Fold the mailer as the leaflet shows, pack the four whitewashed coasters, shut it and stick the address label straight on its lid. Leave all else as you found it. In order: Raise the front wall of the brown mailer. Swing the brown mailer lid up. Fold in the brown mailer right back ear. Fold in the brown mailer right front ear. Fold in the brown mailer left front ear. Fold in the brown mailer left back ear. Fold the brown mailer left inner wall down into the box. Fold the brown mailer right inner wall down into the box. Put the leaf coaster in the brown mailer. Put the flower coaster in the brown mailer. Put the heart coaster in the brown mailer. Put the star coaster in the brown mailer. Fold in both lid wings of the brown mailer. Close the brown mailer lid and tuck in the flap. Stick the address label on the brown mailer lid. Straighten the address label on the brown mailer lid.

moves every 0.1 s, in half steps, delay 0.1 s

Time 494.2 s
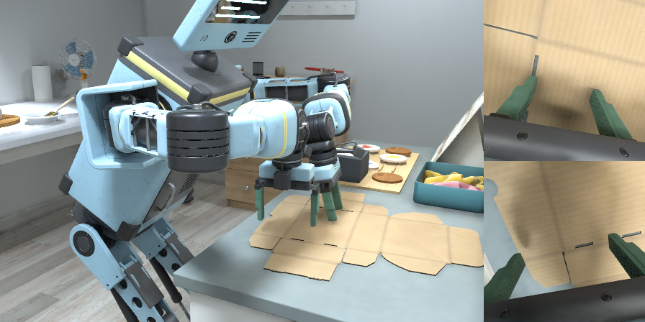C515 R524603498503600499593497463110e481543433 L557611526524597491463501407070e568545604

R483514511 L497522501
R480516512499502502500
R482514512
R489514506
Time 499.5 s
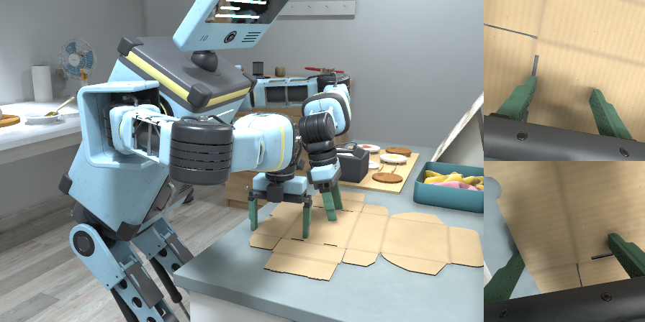C515 R520611501502600500593498463110e482547433 L557611526525596491463501407070e568545604

L497522501
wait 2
R507502498
hold
R507500498
hold
R507496498
R507494498
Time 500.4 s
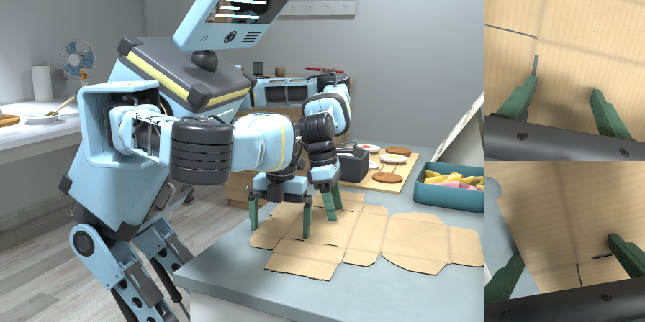C515 R520611501501600500593499463110e482547433 L557611526525596491463501407070e568545604

R508492497
R508492497
R507494498
R507496498
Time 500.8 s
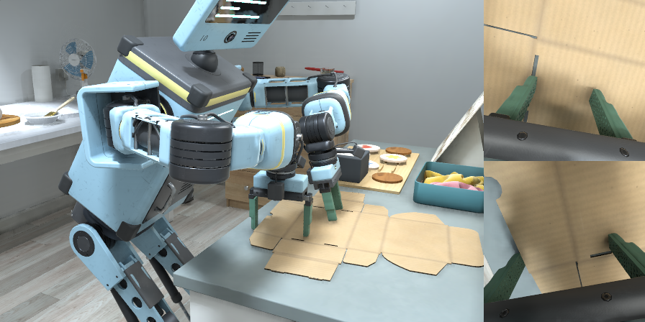C515 R520610501501600500593499463110e482547433 L557611526525596491463501407070e568545604

hold
hold
R507496498
R507492498
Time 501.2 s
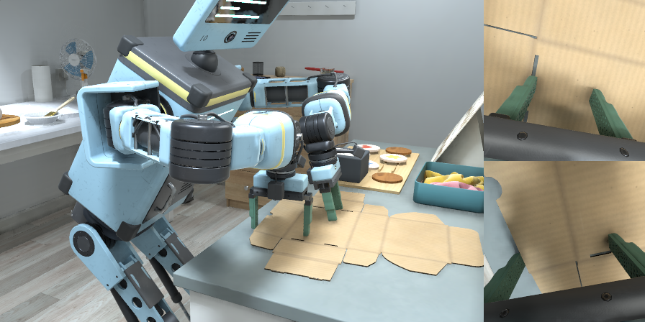C515 R521610501501600500593499463110e482547433 L557611526525596491463501407070e568545604

R507488498
R508488497
R508490497
R505492498
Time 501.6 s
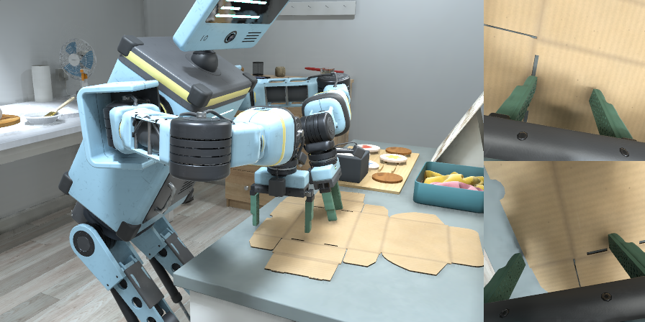C515 R521607500502600500593498463110e482546433 L557611526524597491463501407070e568545604

R505490498
R505492498
R507492498
R508492497
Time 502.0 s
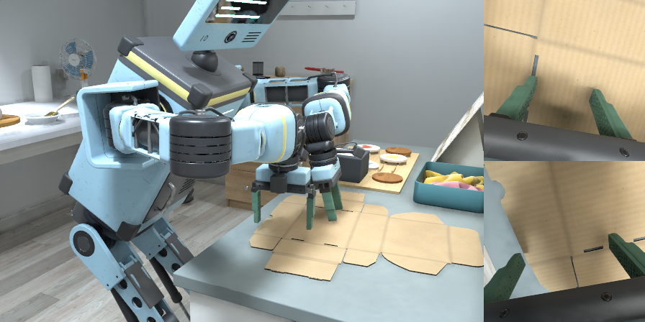C515 R522605500502600500593498462110e482545433 L557611526525597491463501407070e568545604

R508492497
R508492495
R510492495
R510492495
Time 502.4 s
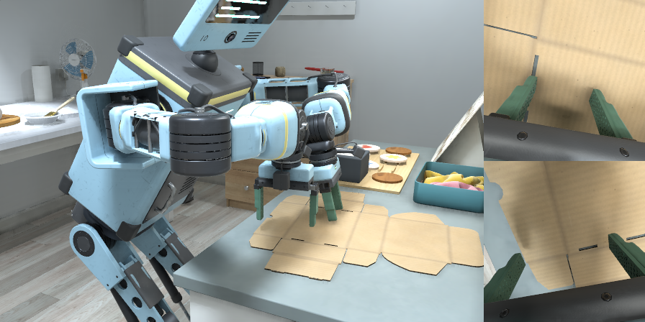C515 R524603499502600500593498462110e482544434 L557611526525597491463501407070e568545604

R510492497
R508492497
R508494497
R510494495
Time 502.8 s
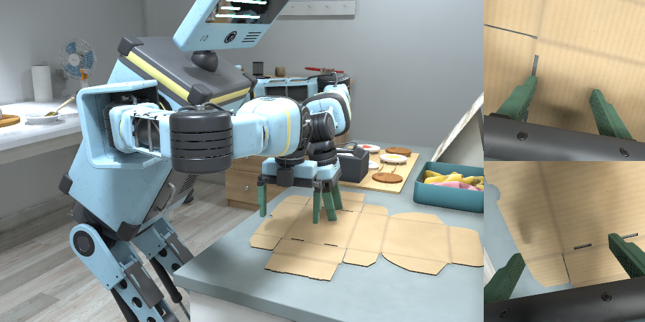C515 R526602499502600500593498462110e482543434 L557611526525597491463501407070e568545604

R508496497
hold
hold
R487510506
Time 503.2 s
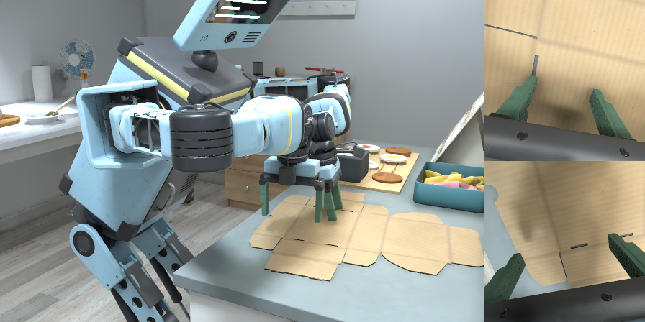C515 R526601498502600500593498463110e483543434 L557611526525597491463501407070e568545604

R476518512
R472520513
R475518510500502500500
R484520507
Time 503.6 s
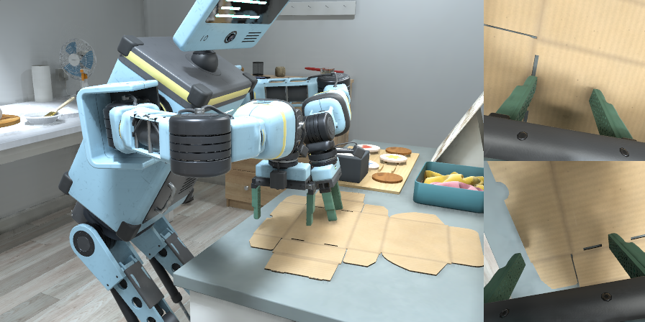C515 R521605501502600500592498462110e482545433 L557611526525597491463501407070e568545604

R495522502
R498520499
R499518497
R501512498
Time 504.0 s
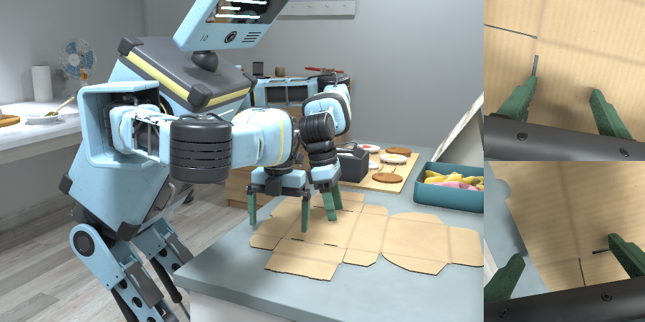C515 R519609501502600500592498462110e482547433 L557611526524597491463501407070e568545604

hold
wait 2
R500502500
R501504498
R501506498
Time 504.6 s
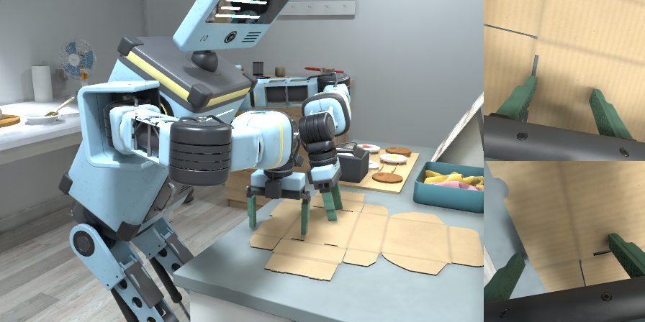C515 R519610501502600500592498462110e482548433 L557611526525597491463501407070e568545604

R501506498
R500506500
R500506500500498500500
hold
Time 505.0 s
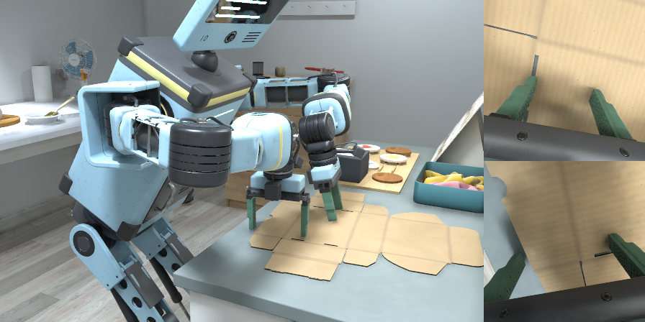C515 R519611501502600500592498462110e482548433 L557611526525597491463501407070e568545604

R503506499
R503506499
R502506501
R503500499
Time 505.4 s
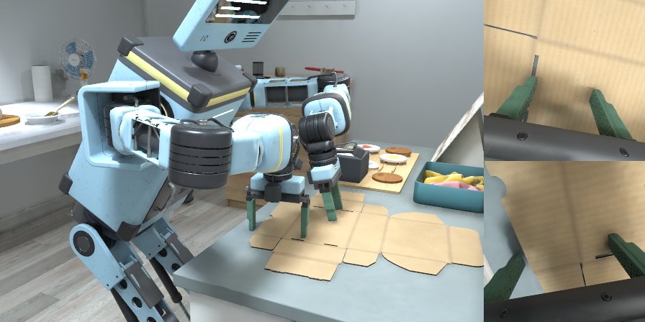C515 R519611501502600500593498463110e482549433 L557611526525597491463501407070e568545604

hold
hold
R500502500
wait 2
R503502499498500499497
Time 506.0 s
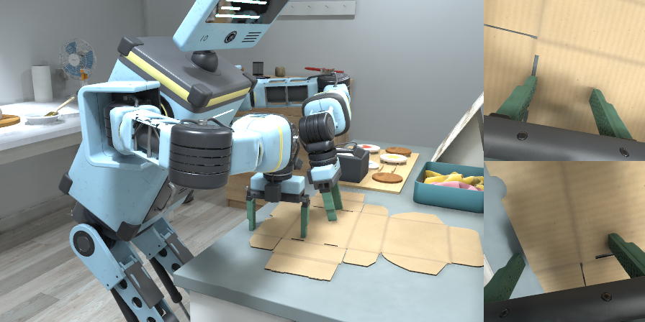C515 R519611501502600500593498463110e482549433 L557611526525597491463501407070e568545604

R502502501498500499496
R503502499500500500500
R503502499500500500497
hold
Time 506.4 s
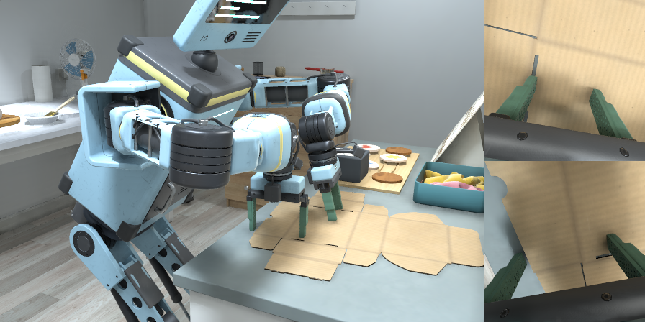C515 R519611501502600499593498463103e482549433 L557611526525597491463501407070e568545604

R502502501500500500497
hold
R502502501500500500497
hold
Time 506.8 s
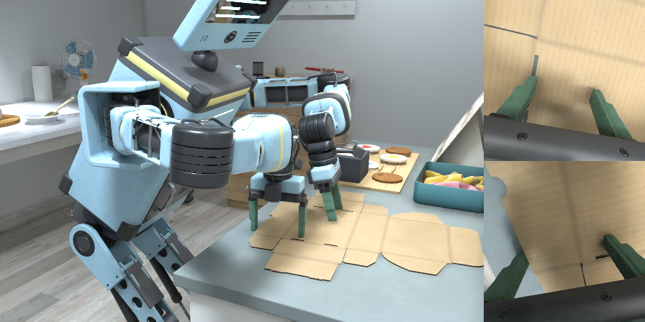C515 R519611502502600499593498463097e483549433 L557611526525596491463501407070e568545604

R503502499500500500497
hold
R505502498500500500497
hold
